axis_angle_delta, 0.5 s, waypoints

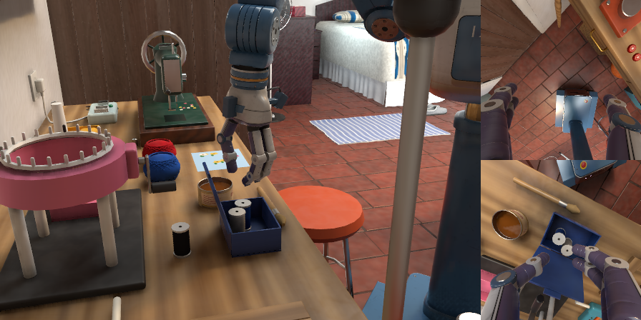R 529 -338 124, 4 -8 -100, 30 95 -6, 34, tips 0 -26 145, 12 25 146, -12 25 147. L 659 225 204, 0 0 -100, 0 -100 0, 126, tips 0 75 145, 12 -74 147, -12 -74 147. Camera 1126 38 424, -78 -50 -37, -53 85 -2

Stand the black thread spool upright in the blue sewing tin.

right position: 5.0 -1.5 4.9; rotation: 0.02 -0.01 -1.00 35.1; thumb: 0.0 0.0 0.0; index: 0.0 0.0 0.0; middle: 0.0 0.0 0.0
left position: 0.0 0.0 0.0; rotation: -0.13 -0.99 -0.01 0.1
